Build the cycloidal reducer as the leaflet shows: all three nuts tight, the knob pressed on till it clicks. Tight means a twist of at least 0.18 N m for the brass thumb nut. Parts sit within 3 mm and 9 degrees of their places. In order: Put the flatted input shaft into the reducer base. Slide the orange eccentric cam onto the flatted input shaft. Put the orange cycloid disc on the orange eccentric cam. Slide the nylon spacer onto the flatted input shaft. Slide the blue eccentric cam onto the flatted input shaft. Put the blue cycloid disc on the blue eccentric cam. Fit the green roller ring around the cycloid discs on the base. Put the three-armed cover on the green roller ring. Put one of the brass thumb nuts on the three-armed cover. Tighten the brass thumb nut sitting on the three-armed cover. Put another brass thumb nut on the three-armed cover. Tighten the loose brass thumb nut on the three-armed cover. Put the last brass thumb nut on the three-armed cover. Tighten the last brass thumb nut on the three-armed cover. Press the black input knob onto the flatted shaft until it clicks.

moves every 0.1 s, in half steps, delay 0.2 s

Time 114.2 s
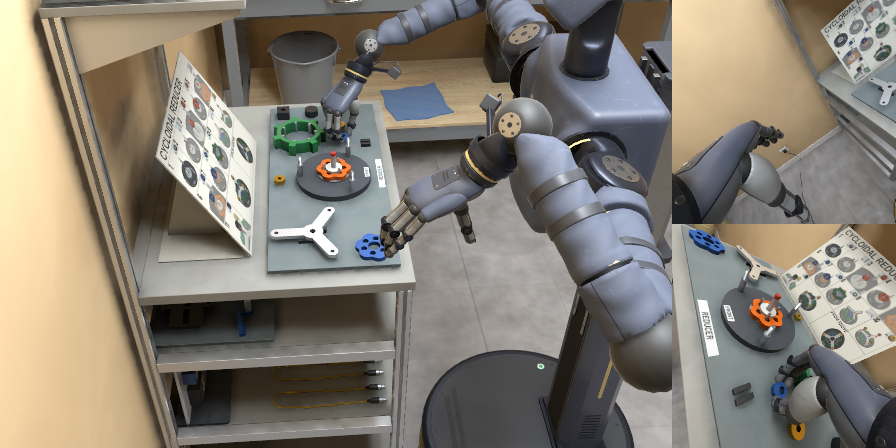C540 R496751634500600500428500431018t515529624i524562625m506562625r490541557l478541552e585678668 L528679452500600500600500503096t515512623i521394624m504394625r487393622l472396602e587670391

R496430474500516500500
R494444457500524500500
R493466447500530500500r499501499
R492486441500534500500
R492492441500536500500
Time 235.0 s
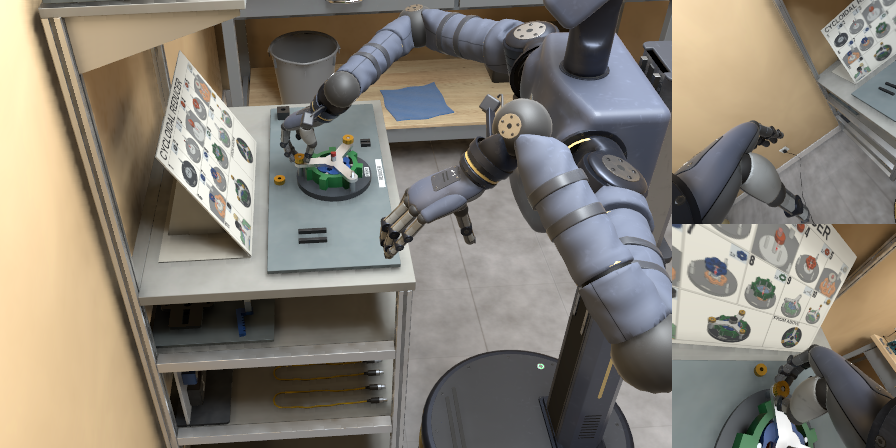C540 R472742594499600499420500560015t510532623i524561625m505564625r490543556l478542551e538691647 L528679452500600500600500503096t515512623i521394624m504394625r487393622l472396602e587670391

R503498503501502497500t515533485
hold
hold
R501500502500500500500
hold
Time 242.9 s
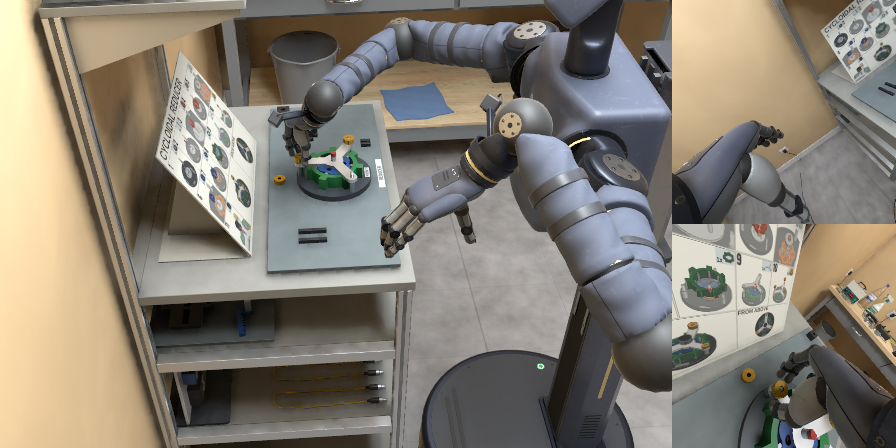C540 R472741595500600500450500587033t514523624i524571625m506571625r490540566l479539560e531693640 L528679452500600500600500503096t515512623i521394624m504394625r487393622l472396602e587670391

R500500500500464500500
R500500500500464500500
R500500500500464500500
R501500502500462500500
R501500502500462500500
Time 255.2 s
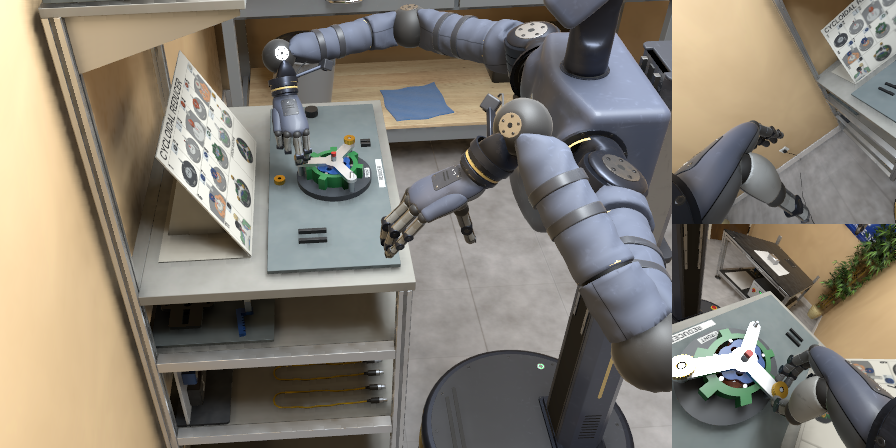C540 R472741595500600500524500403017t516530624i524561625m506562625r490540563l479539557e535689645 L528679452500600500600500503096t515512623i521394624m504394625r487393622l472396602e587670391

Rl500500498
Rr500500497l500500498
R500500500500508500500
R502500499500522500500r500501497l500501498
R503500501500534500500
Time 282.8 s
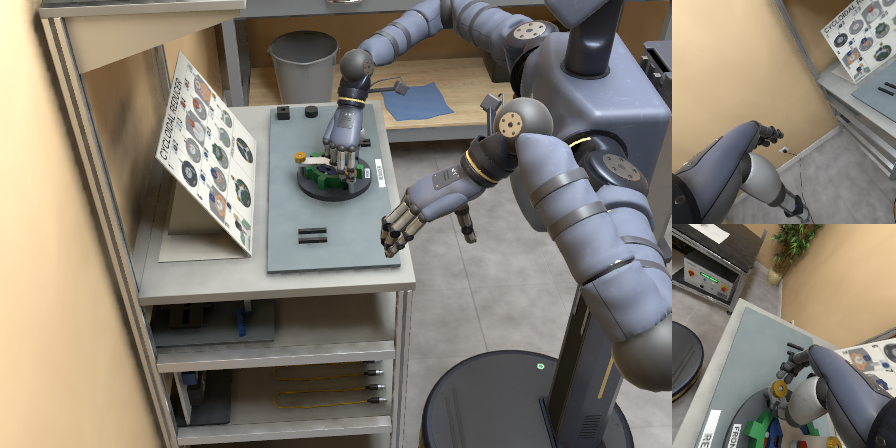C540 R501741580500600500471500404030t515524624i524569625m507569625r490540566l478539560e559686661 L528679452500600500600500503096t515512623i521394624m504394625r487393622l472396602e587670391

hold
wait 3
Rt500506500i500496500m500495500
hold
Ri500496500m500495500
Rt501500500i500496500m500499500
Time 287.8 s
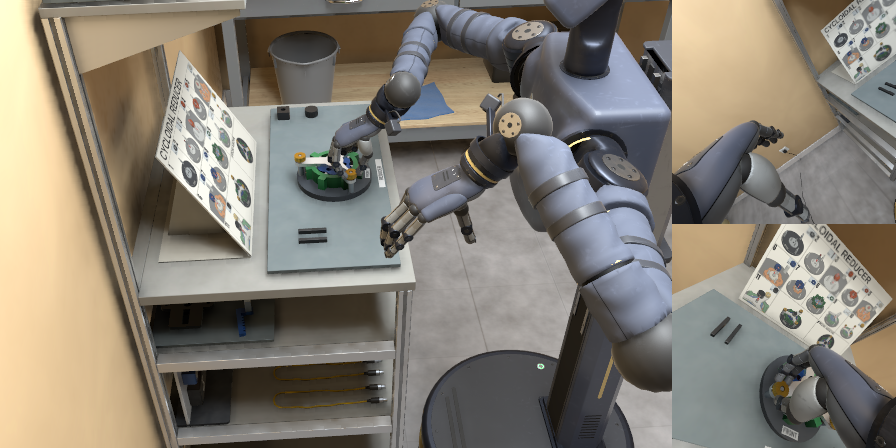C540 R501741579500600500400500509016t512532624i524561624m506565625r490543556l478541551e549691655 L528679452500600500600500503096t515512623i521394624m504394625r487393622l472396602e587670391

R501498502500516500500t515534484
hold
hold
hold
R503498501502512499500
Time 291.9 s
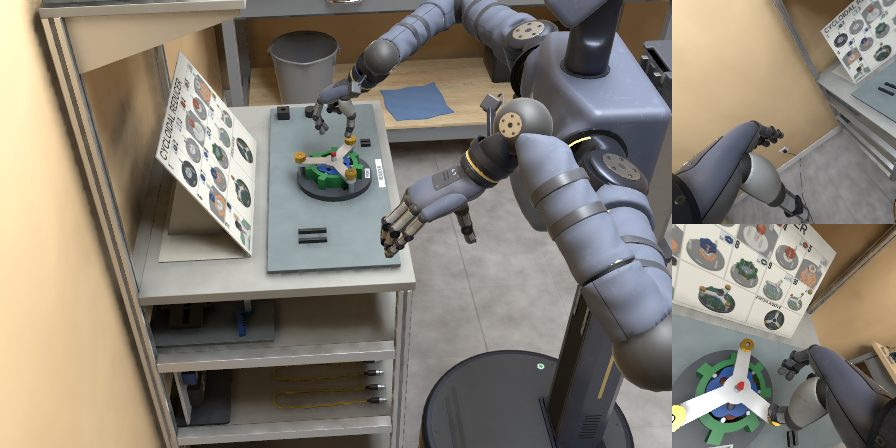C540 R490735615501600500409501541044t515518625i524577625m506576626r490540566l479540560e568683665 L528679452500600500600500503096t515512623i521394624m504394625r487393622l472396602e588670391

R470510601501504502500
R470510600500504500500
R470512600
R470512600500502500500
R470512600501504502500
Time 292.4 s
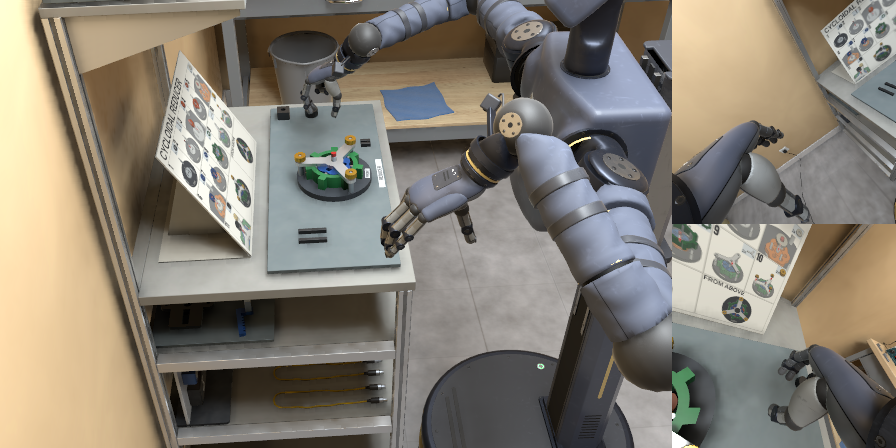C540 R482738642501600500410501543044t515518625i524577625m506576626r490540566l479540560e577680667 L528679452500600500600500503096t515512623i521394624m504394625r487393622l472396602e588670391

R471516597
R475526580501502502500
R482538558
R492540529
R497532510
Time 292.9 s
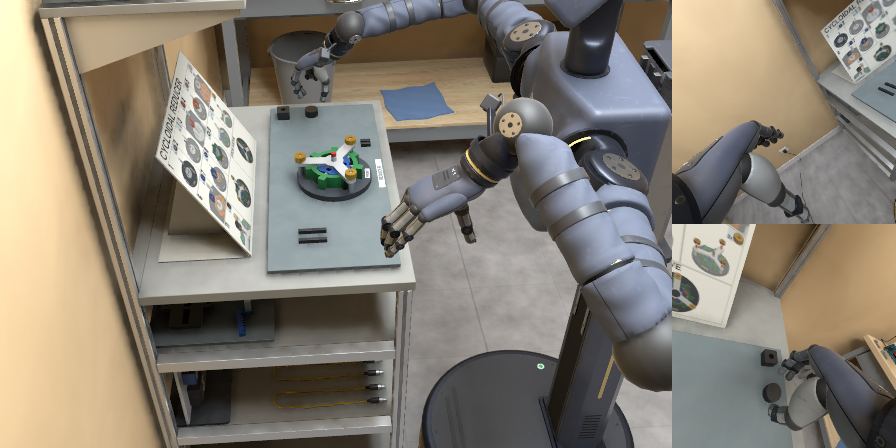C540 R476744665500600500410500545044t515518625i524577625m506576626r490540566l479540560e576681667 L528679452500600500600500503096t515512623i521394624m504394625r487393622l472396602e588670391

R500516500
R502504499500502500500
hold
hold
R499500498
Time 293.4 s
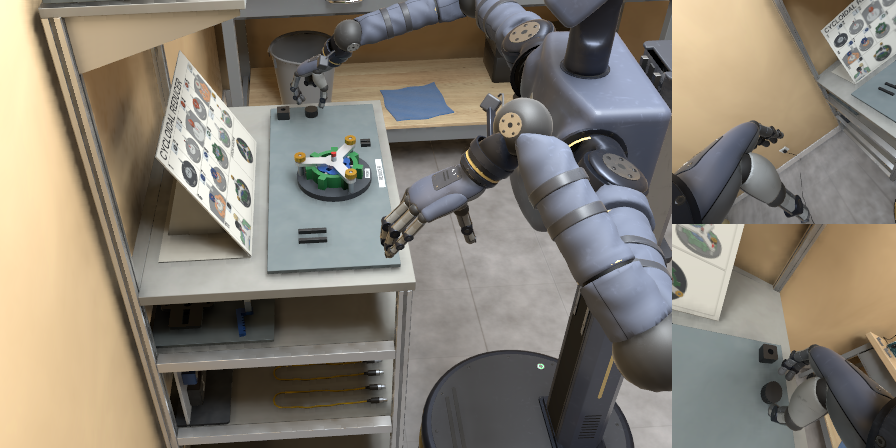C540 R476749666500600500411500545044t515518625i524577625m506576626r490540566l479540560e576682667 L528679452500600500600500503096t515512623i521394624m504394625r487393622l472396602e587670391

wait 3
R500508500
R499518498
R499524498
R497522499
R500518500
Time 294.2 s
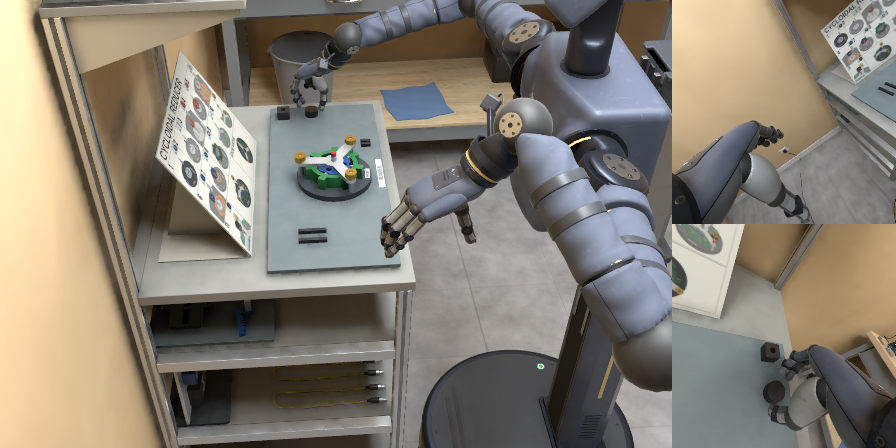C540 R475752666500600500411500545044t515518625i524577625m506576626r490540566l479540560e575683666 L528679452500600500600500503096t515512623i521394624m504394625r487393622l472396602e587670391

R501512502
hold
R500500500
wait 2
Rt500506500i500496500m500495500
Rt500507500i500495500
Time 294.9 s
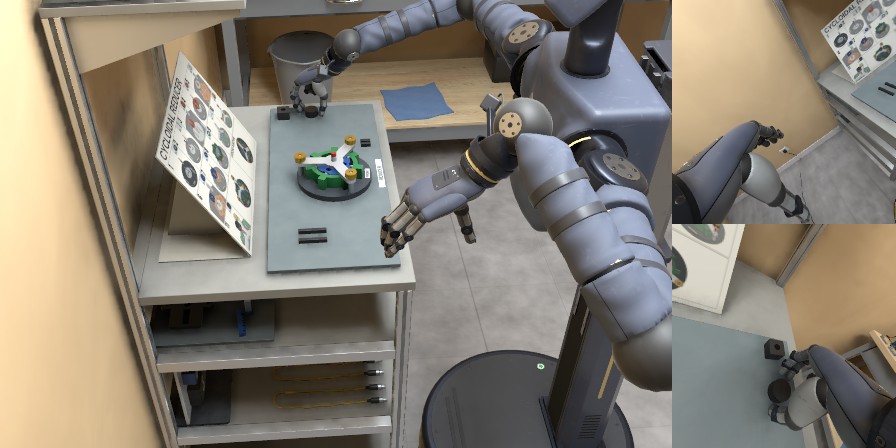C540 R475754666500600500411500545043t515518625i524577625m506576626r490540566l479540560e574683666 L528679452500600500600500503096t515512623i521394624m504394625r487393622l472396602e587670391

Rt500507500i500495500m500495500
Rt500505500i500495500m500495500
Rt500505500i500495500m500495500
Rt500500499i500495500m500499500
Rt501507498i500498499m500497498
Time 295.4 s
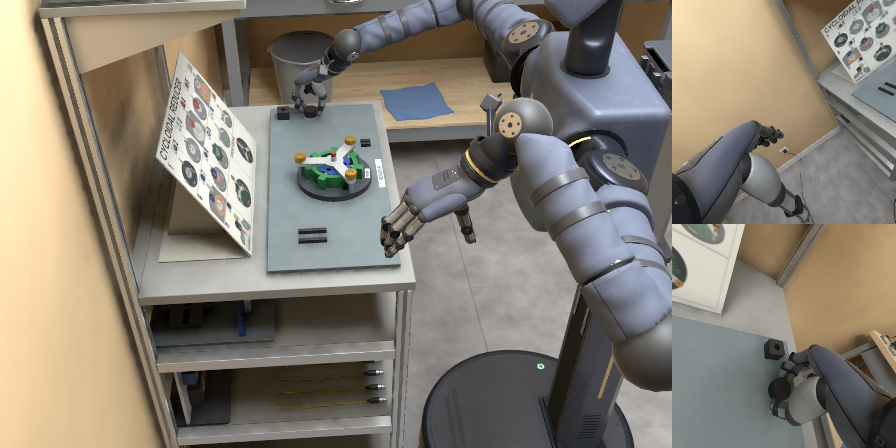C540 R475754666500600500411500545029t515525625i524569626m506569626r490540566l479540560e574683666 L528679452500600500600500503096t515512623i521394624m504394625r487393622l472396602e587670391

Rt502520494i499492498m500491496r500500498l500500498
Rt503532489i498487496m500485494r500500497
Rt503534487i498484495m500483494l501500497
Rt503530489i498486496m499485494r500500497
Rt502523493i498489497m499487496r500500497l501500498
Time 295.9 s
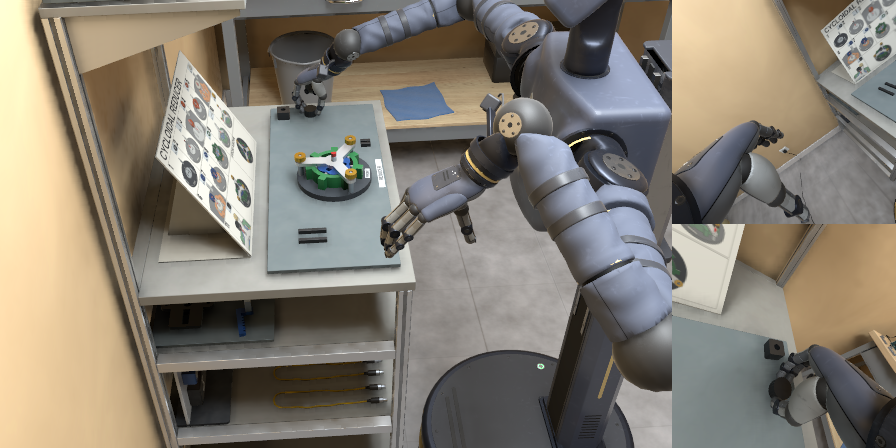C540 R475754666500600500411500545025t515528624i524568625m506569625r490540563l479540557e574683666 L528679452500600500600500503096t515512623i521394624m504394625r487393622l472396602e587670391

Rr500500497l500500498
Rr500500497l500500498
Rl500500498
R500498500r500501497l500501498
R500484496
R504470488
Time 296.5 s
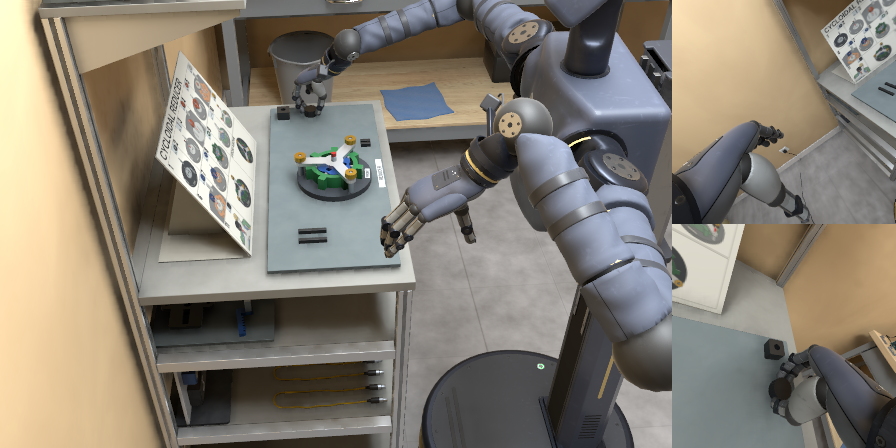C540 R475754666500600500411500545026t515527624i524568625m506569625r491540559l479540554e574683666 L528679452500600500600500503096t515512623i521394624m504394625r487393622l472396602e587670391

R510466464r499501499l500501498
R515468439
R521470415
R522470402t503527491i499488497m500486495r500502499
R524470396t503530489i498486496m500485494
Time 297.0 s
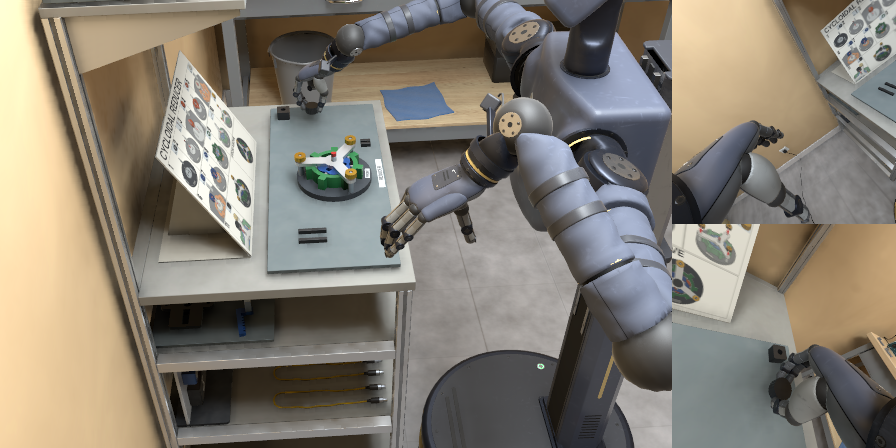C540 R478747656500600500411500545026t515527624i524568625m506569625r490541556l478541551e576682667 L528679452500600500600500503096t515512623i521394624m504394625r487393622l472396602e587670391

R524470394t503533487i498484495m500483493e477500496
R524470394e473498496
R524470394
R526470396t504532487
R524470396
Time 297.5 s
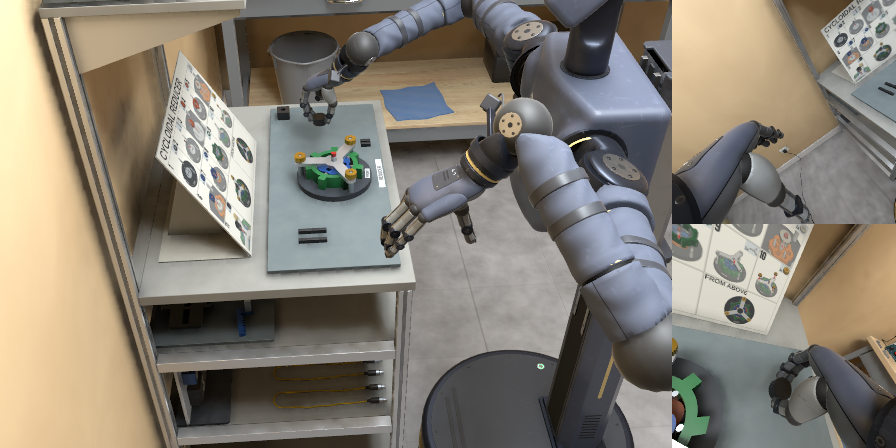C540 R484738626500600500411500545025t514528624i524568625m506569625r490543556l478542551e570682665 L528679452500600500600500503096t515512623i521394624m504394625r487393622l472396602e587670391

R523472399
R523474403
R519482416
R515494434
R509508462
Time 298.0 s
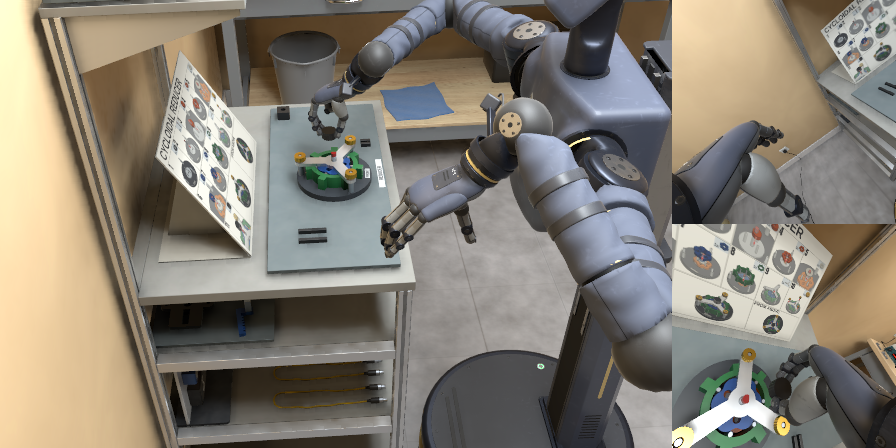C540 R490731600500600500411500545025t515528624i524568625m506569625r490543556l478542551e554686659 L528679452500600500600500503096t515512623i521394624m504394625r487393622l472396602e587670391

R504518488t503525491i498488497m499486495
R500514500t503523492i498490497m500487495
R501506502
Rt502523492
hold
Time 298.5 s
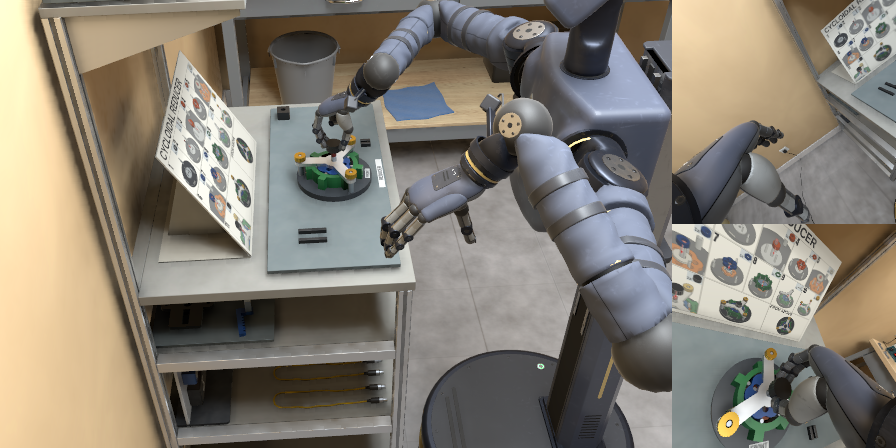C540 R491734595500600500411500545026t515528624i524568625m506569625r490543556l478542551e550689656 L528679452500600500600500503096t515512623i521394624m504394625r487393622l472396602e587670391

hold
R500500500
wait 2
R500504500
R500508500502500499500
R500508500
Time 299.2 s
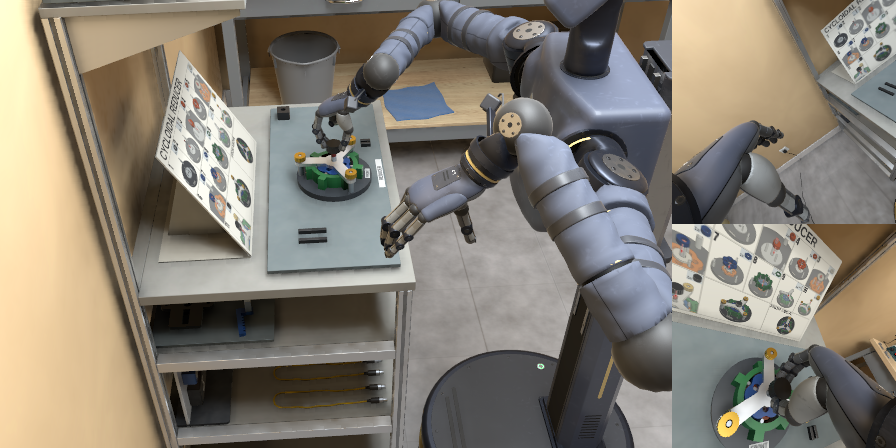C540 R491734595500600500411500545026t515527624i524568625m507569625r490543556l478542551e550689656 L528679452500600500600500503096t515512623i521394624m504394625r487393622l472396602e587670391

R498506501502500499500
R500504500
R500506500
R500506500
R500506500
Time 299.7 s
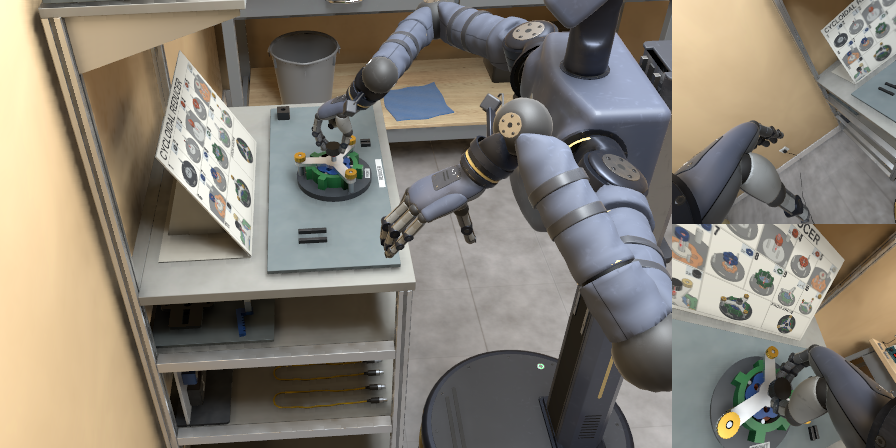C540 R491736595501600501411500545026t515527624i524568625m507569625r490543556l478542551e550689656 L528679452500600500600500503096t515512623i521394624m504394625r487393622l472396602e587670391

hold
R500502500
hold
hold
R500504500
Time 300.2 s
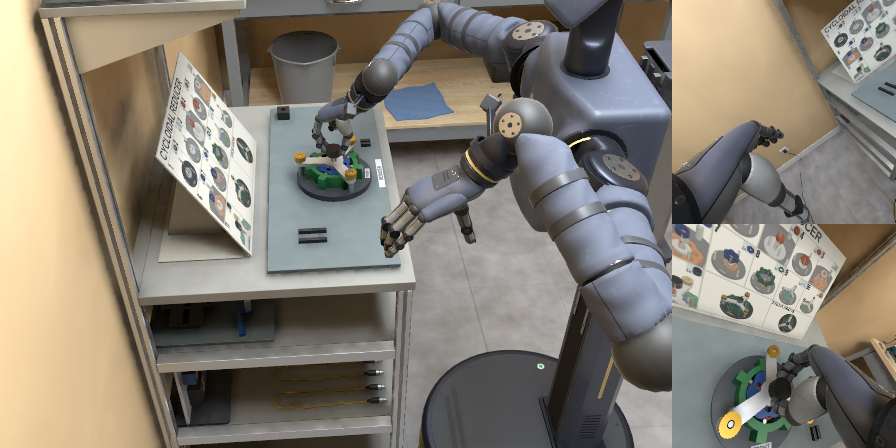C540 R491737595501600501411500545026t515527624i524568625m507569625r490543556l478542551e550690656 L528679452500600500600500503096t515512623i521394624m504394625r487393622l472396602e587670391

R500508500
hold
R502504499
hold
hold
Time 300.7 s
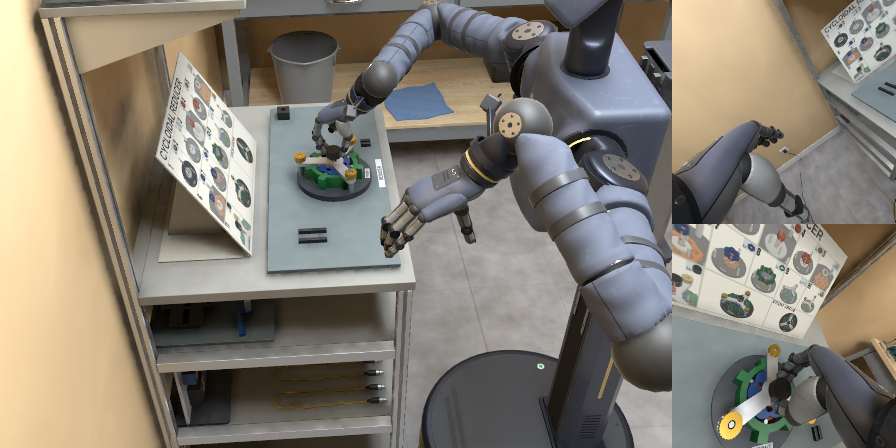C540 R491738595501600501411500545026t515527624i524568625m507569625r490543556l478542551e550690656 L528679452500600500600500503096t515512623i521394624m504394625r487393622l472396602e587670391

R500500500
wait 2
R500504500
R500510500e497494499
R500514500e497494499
R500516500t502526491i499488497m499486495e500502500
R500520500t502530489i499487496m499485494
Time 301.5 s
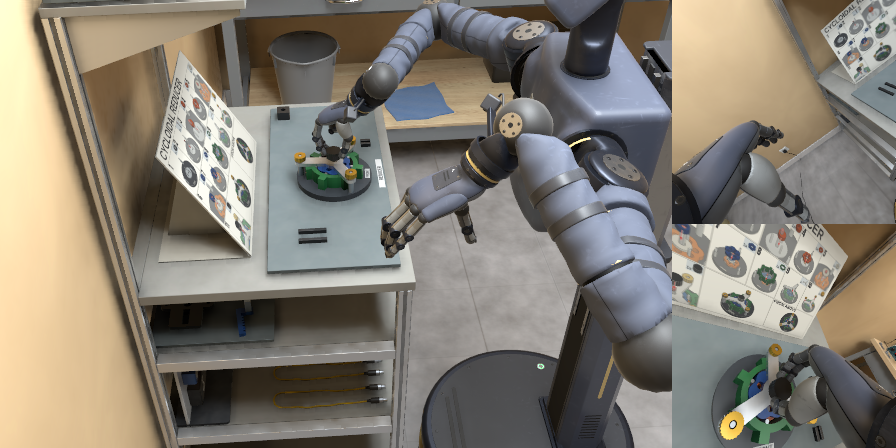C540 R491739595500600501411499545026t515527624i524568625m507568625r490543556l478542551e550689656 L528679452500600500600500503096t515512623i521394624m504394625r487393622l472396602e587670391

R501522502t503533487i498486496m499483493
R501524502
R503524501
R503524501t504533487i498485496m500484494
hold
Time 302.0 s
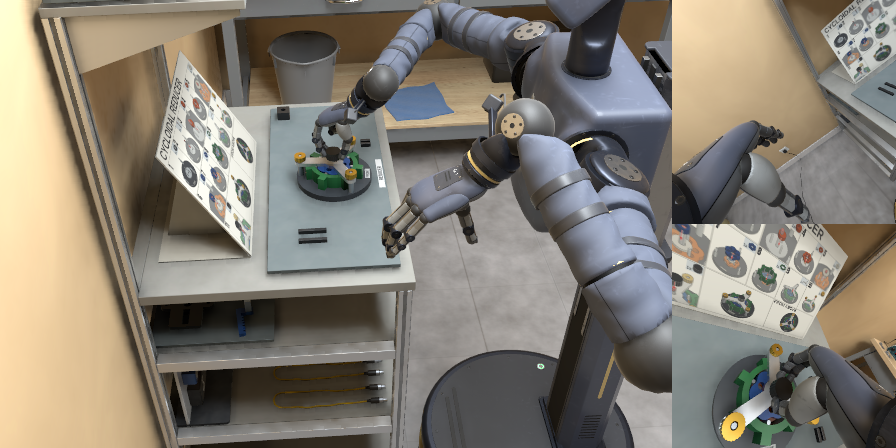C540 R491740595499600501411499545025t515528624i524567624m506568624r490543556l478542551e550690656 L529679452500600500600500503096t515512623i521394624m504394625r487393622l472396602e587670391

hold
R503512501
R503502501
R501502502
hold
hold
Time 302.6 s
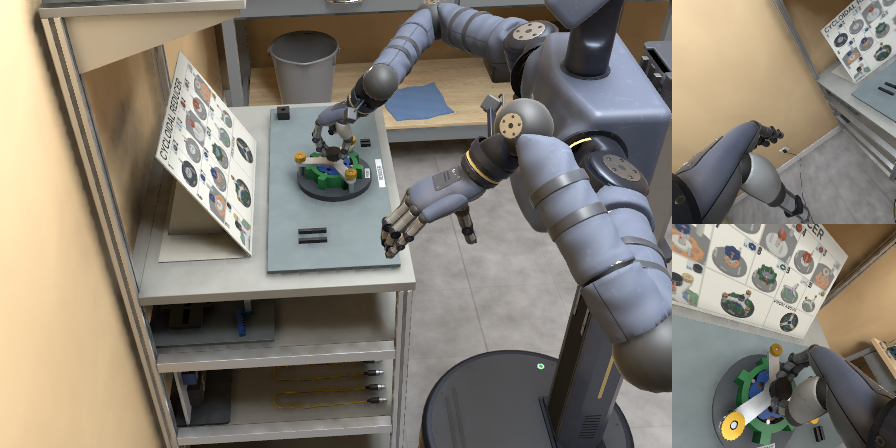C540 R491739595500600501411500545025t515527624i524567625m506568625r490543556l478542551e550690656 L528679452500600500600500503096t515512623i521394624m504394625r487393622l472396602e587670391

R500500500500500500500
hold
R500500500
hold
hold
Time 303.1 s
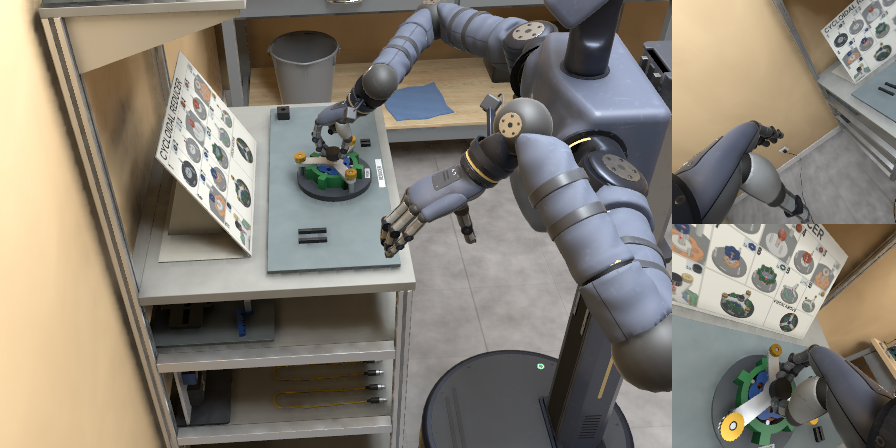C540 R491739595500600501411500545025t515528624i524567625m506568625r490543556l478542551e550690656 L528679452500600500600500503096t515512623i521394624m504394625r487393622l472396602e587670391

Rt502522493i498490498m499489497
Rt500505499i500498500m500497500
Rt500499500i500501500m500501500
Rt500498500i500502500m500502500
Rt500497500i500503500m500503500
Rt500494500i500505500m500505500r500499501l500500501
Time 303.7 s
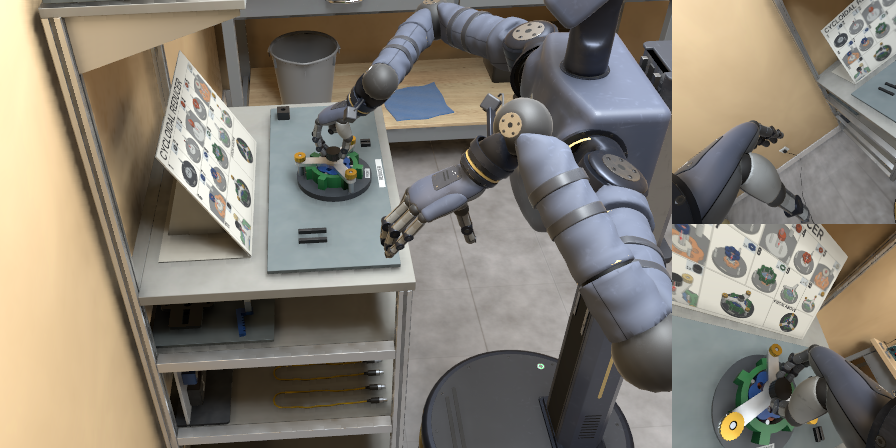C540 R491739595500600501411499545029t515525625i524569625m506570625r490543556l478542551e550690656 L528679452500600500600500503096t515512623i521394624m504394625r487393622l472396602e587670391

Rt500492500i500506500m500506500r500498504l500499503
Rt500495500i500504500m500503500l501497504
Rr500499506l501498505
Rr500499505l500499503
Rr500499504l500500502
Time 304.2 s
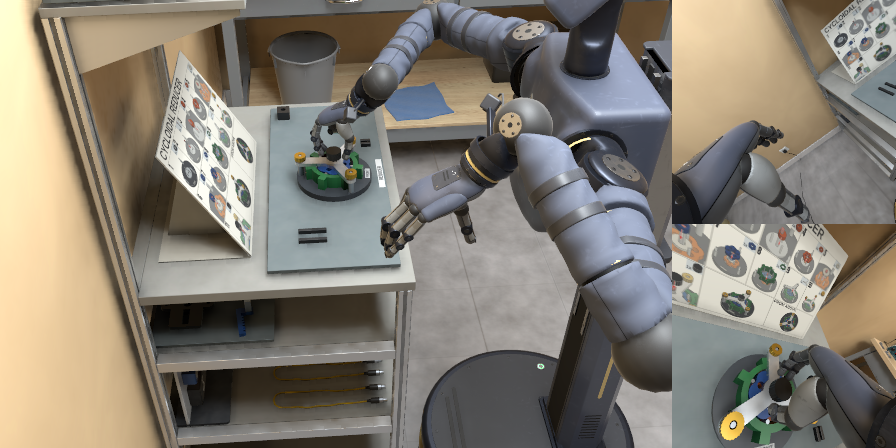C540 R491739595500600501411500545043t515518624i524575625m506576625r490541560l479539555e550690656 L528679452500600500600500503096t515512623i521394624m504394625r487393622l472396602e587670391

Rr500500502l500500502
Rr500500502
Rl500500502
hold
R500496500t500495500i500506500m500506500
R500482500t500486500i500514500m500514500
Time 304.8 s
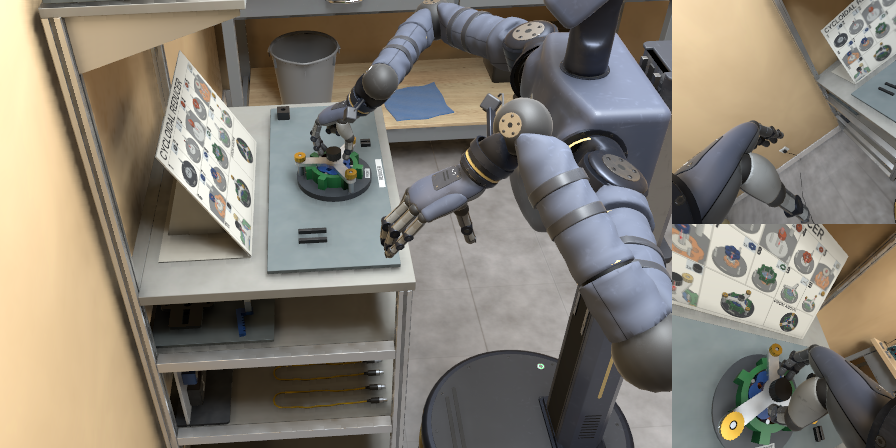C540 R491739595500600501411500545043t515518624i524575625m506576625r490540566l478539559e550690656 L528679452500600500600500503096t515512623i521394624m504394625r487393622l472396602e587670391

R502462499t500479500i499520500m500521500
R503436501t501477499i499520500m500524500
R504418505t500483498i499514499
R513410517498500501500i500508498
R526418535t500497499
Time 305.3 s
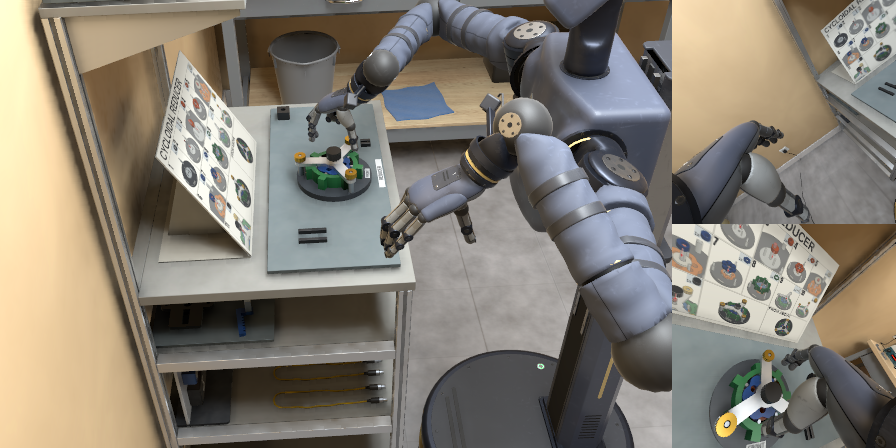C540 R491727595500600501411499545096t515491624i523602626m506604626r490540566l478539559e549686656 L528679452500600500600500503096t515512623i521394624m504394625r487393622l472396602e587670391

R546440557
R558462574i500502500
R563474581i500501500
R562478577
R556482568
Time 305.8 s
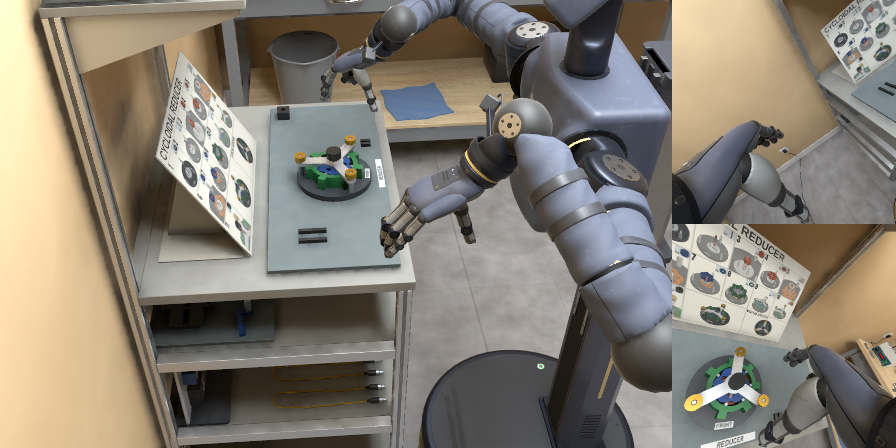C540 R503712610499600500411499545096t515488623i524606624m506606626r490540566l478539559e570678666 L528679452500600500600500503096t515512623i521394624m504394625r487393622l472396602e587670391

R546486557
R530490540
R518494525
hold
R501498504
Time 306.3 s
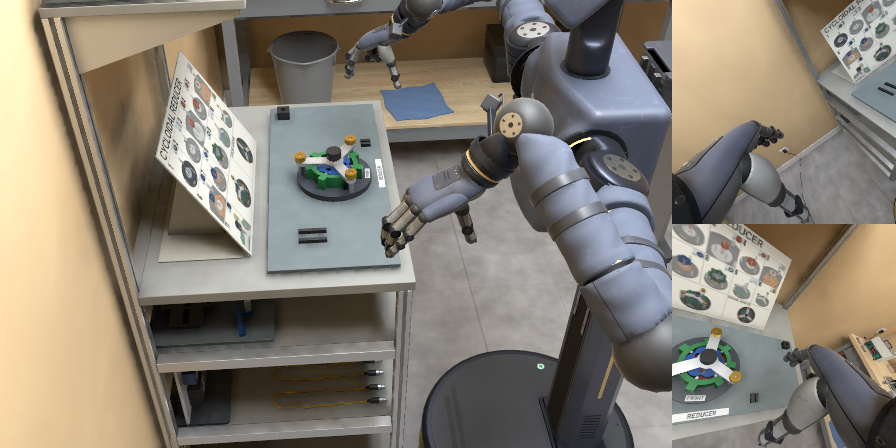C540 R515708624499600500411499545096t515488623i524606624m506606626r490540566l478539559e594673668 L528679452500600500600500503096t515512623i521394624m504394625r487393622l472396602e587670391

hold
R500500500
hold
hold
hold
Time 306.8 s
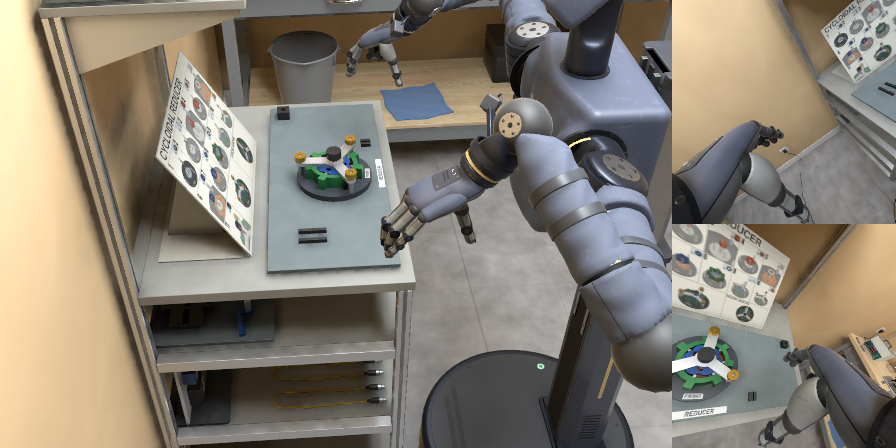C540 R515708624500600500411500545096t515488623i524606624m506606626r490540566l478539559e595673668 L528679452500600500600500503096t515512623i521394624m504394625r487393622l472396602e587670391

hold
hold
hold
hold
hold
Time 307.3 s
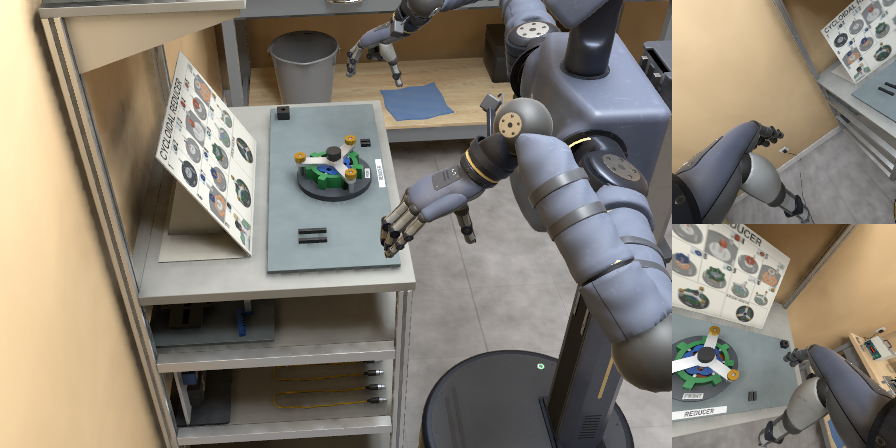C540 R515708624500600500411500545096t515488623i524606624m506606626r490540566l478539559e595673668 L528679452500600500600500503096t515512623i521394624m504394625r487393622l472396602e587670391

hold
hold
hold
hold
hold
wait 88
done
